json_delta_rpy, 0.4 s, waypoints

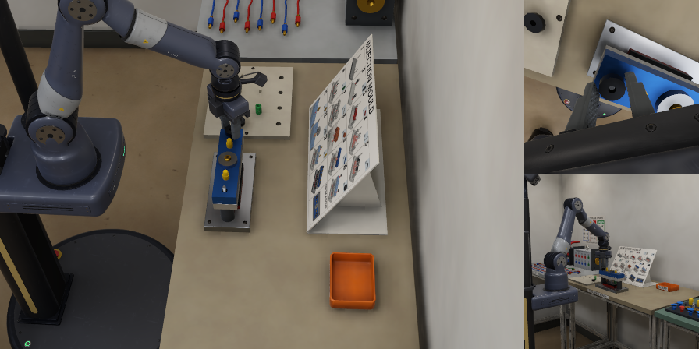R 467 69 141, 0 -1 -100, 66 -75 0, 34. Base. Camera 698 -1220 1523, -8 64 -77, 100 8 -4

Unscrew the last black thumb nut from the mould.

{"arm": {"position": {"x": -0.6, "y": 0.6, "z": -0.7}, "rotation": {"roll": 0.0, "pitch": 0.0, "yaw": 0.2}, "grip": 0.19}, "base": {"forward": 0.2, "left": -0.3, "turn_left": 0.0}}
